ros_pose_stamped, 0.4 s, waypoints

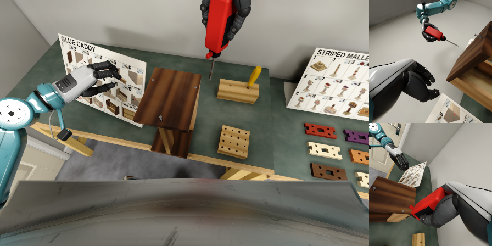R 433 -77 1273, 0 0 -100, 67 74 0, 35, tips 16 21 124, 22 72 125, 5 72 125. L 423 207 1125, 63 -42 -65, -32 62 -72, 21, tips 15 -29 124, 21 -64 126, 4 -65 125. Base. Head 0 62. Camera 95 0 1480, 47 0 -88, 0 -100 0
right_pose: {position: {x: 0.4328, y: -0.0771, z: 1.2728}, orientation: {x: -0.361, y: -0.932, z: 0.002, w: 0.001}}
right_gripper: {position: 0.0355}
right_thumb: {thumb_x: 0.0161, thumb_y: 0.0211, thumb_z: 0.1243}
right_index: {index_x: 0.0222, index_y: 0.0716, index_z: 0.1255}
right_middle: {middle_x: 0.0046, middle_y: 0.0716, middle_z: 0.1252}
left_pose: {position: {x: 0.4229, y: 0.2069, z: 1.1247}, orientation: {x: -0.286, y: 0.862, z: -0.330, w: 0.257}}
left_gripper: {position: 0.0207}
left_thumb: {thumb_x: 0.0152, thumb_y: -0.0290, thumb_z: 0.1243}
left_index: {index_x: 0.0210, index_y: -0.0645, index_z: 0.1255}
left_middle: {middle_x: 0.0044, middle_y: -0.0650, middle_z: 0.1252}
base: {forward: 0.0000, left: 0.0000, turn_left: 0.000}
head: {pan: 0.000, tilt: 1.084}

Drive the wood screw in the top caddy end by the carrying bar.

right_pose: {position: {x: 0.3342, y: 0.0188, z: 1.2893}, orientation: {x: -0.267, y: -0.964, z: 0.003, w: 0.002}}
right_gripper: {position: 0.0207}
right_thumb: {thumb_x: 0.0200, thumb_y: 0.0569, thumb_z: 0.1113}
right_index: {index_x: 0.0201, index_y: 0.0485, index_z: 0.1182}
right_middle: {middle_x: 0.0047, middle_y: 0.0588, middle_z: 0.1209}
left_pose: {position: {x: 0.4229, y: 0.2072, z: 1.1247}, orientation: {x: -0.286, y: 0.862, z: -0.330, w: 0.257}}
left_gripper: {position: 0.0212}
left_thumb: {thumb_x: 0.0148, thumb_y: -0.0283, thumb_z: 0.1247}
left_index: {index_x: 0.0210, index_y: -0.0644, index_z: 0.1256}
left_middle: {middle_x: 0.0045, middle_y: -0.0648, middle_z: 0.1252}
base: {forward: 0.0000, left: 0.0001, turn_left: 0.000}
